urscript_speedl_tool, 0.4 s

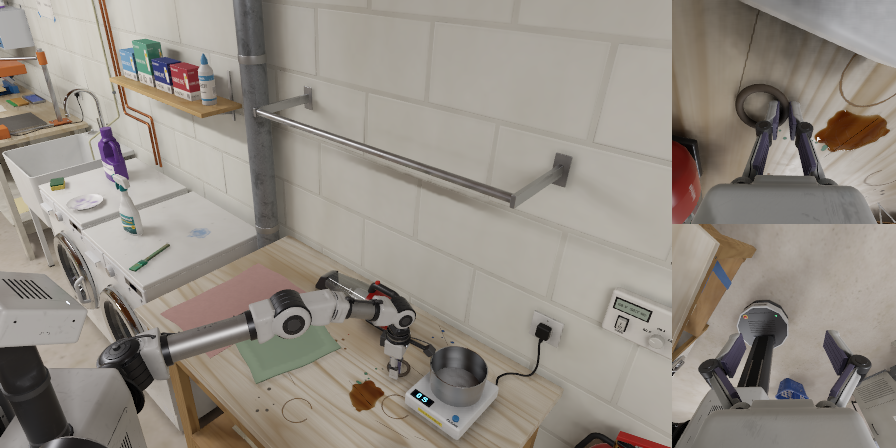R 15 808 302, 0 100 0, 0 0 -100, 96. L 163 1084 1032, 0 100 0, -47 0 -88, 12. Camera 1100, 0 50 87, 100 1 0

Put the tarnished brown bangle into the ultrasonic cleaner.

speedl(in_tool([0.000, 0.000, 0.000, 0.00, 0.00, 0.00]), a=5) # right
rq_move(0) # right
speedl(in_tool([-0.001, 0.000, -0.018, 0.01, 0.02, -0.02]), a=5) # left
rq_move(255) # left
